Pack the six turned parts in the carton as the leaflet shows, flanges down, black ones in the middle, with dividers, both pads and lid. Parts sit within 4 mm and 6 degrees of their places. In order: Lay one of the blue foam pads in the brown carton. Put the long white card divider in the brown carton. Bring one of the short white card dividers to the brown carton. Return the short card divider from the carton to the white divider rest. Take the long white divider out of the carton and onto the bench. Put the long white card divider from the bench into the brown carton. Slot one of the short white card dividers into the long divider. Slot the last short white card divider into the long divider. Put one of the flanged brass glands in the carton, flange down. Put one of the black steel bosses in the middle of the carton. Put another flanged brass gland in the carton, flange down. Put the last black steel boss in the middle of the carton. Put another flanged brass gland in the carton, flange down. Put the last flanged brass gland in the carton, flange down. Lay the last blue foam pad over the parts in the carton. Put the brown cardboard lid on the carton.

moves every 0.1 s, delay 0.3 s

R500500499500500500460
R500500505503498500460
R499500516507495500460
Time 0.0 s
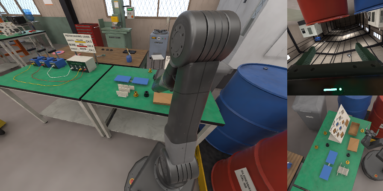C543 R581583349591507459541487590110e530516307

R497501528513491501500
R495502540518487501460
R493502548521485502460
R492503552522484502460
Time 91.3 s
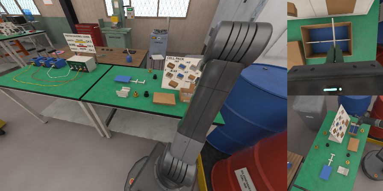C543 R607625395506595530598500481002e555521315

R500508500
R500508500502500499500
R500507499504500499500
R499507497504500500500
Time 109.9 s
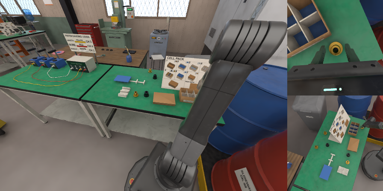C543 R616643373521593531582500443053e558521312

R500499500500500500460
R500499499500500500460
hold
hold
R499499500500500500461
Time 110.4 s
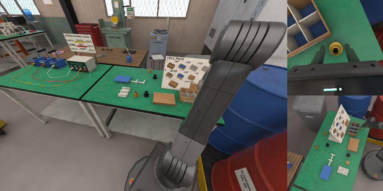C543 R616643373521593530582500443053e558521312

hold
hold
hold
hold
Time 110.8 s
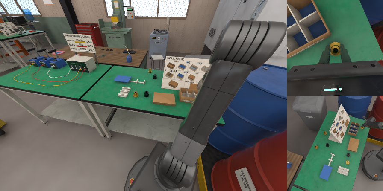C543 R616643373521593530582500443026e558521312

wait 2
R500489499
R500476501501499500500
R500464509502496498500
R500456517503492497500
R500454525504490497500
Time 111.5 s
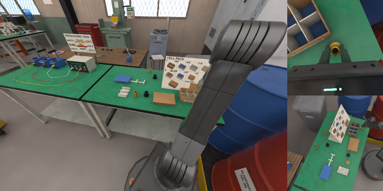C543 R616638374521593531583500444026e556519309

R501458531504488497500
R502471540502487498500
R502485546500486499500
R501503544497486501500
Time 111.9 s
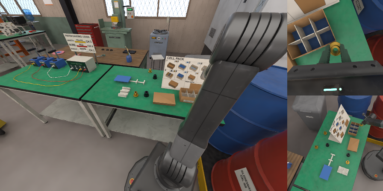C543 R617619384520590538590499456026e552517304

R501515537496488502500
R500517526497491502500
R499512515498494502500
R499505506
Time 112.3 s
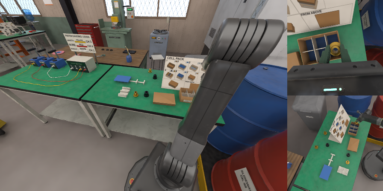C543 R617620403511592538597499476026e558523317

hold
hold
hold
R500505499498500500500
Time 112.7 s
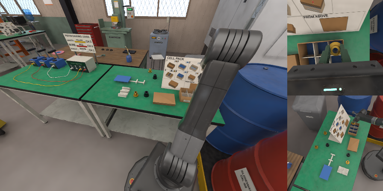C543 R617623408507593537598500481026e560526322

R500511500
R500514500499499500500
R500514499
R500517498
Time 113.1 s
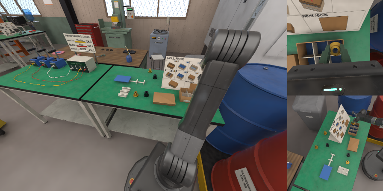C543 R617626408507593535598500481026e561527324

R499519499
R499516499
R500511499
R500505498
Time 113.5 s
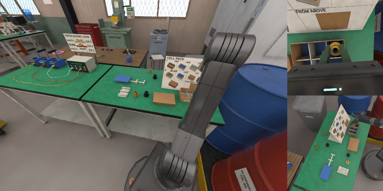C543 R617635408507594535598500482026e563529327

hold
R499498499
hold
R500499499500500500514
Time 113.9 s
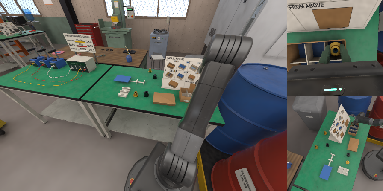C543 R617638408507594535598500482026e564530328

R500499499500500500506
hold
hold
hold
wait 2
